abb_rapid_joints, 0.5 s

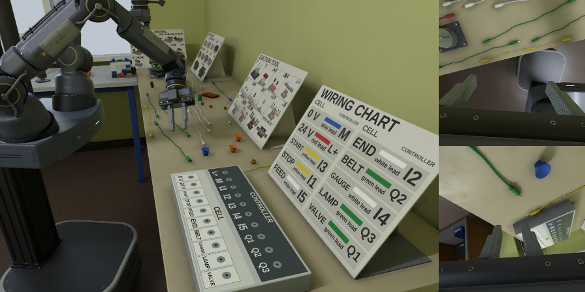R joints -35 63 -5 79 -50 77 -24, 510 -61 891, 14 -62 -77, 98 -4 20, 30. L joints 5 -12 -1 107 -20 84 -4, 301 329 1110, 0 0 -100, 0 -100 0, 110. Torso joints 505. Base. Camera 717 -1008 1267, -7 90 -42, 100 8 0
T_ROB_R: MoveAbsJ [-35.2,62.6,-4.9,78.9,-49.8,76.6,-24.0], vmax, fine, tool0;
T_ROB_R: g_MoveTo 30.4;
T_ROB_L: MoveAbsJ [4.8,-12.0,-0.8,106.9,-20.2,83.6,-3.6], vmax, fine, tool0;
T_ROB_L: g_MoveTo 110.0;
Set_torso [505.0];
Set_base [0.0,0.0,0.0];

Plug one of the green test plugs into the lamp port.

T_ROB_R: MoveAbsJ [-35.9,66.0,-6.3,81.9,-59.1,71.9,-32.7], vmax, fine, tool0;
